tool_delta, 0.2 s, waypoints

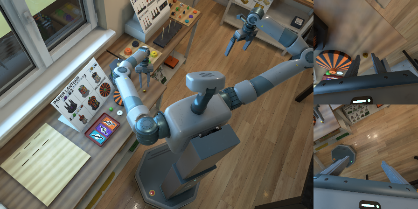R 584 1015 984, 0 100 0, 91 0 42, 128. L 41 1441 980, 8 87 -49, 99 0 16, 44. Base. Camera 1490, 8 87 49, 100 -9 0

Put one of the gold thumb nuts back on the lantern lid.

R500499500500500500500 L489499501500520500503 B500500500
